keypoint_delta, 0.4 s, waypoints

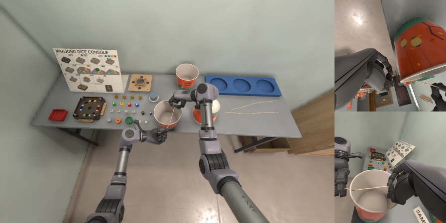R 36 637 368, -38 91 -17, -82 -25 51, 0, tips 14 42 108, 21 48 109, 5 45 62, -12 43 56, -28 40 51. L 9 686 246, 93 -23 30, -28 -95 15, 0, tips 14 -42 108, 21 -48 109, 5 -45 63, -12 -43 56, -28 -40 51. Base. Head 0 62. Camera 1596, 0 88 47, 100 0 0

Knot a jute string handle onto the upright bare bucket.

R502498503500500502500500502t502506497i499493496m500500500r500500500l500499501 L500500500t503492496i500507495m500500500r500500500l500500500 B500500500
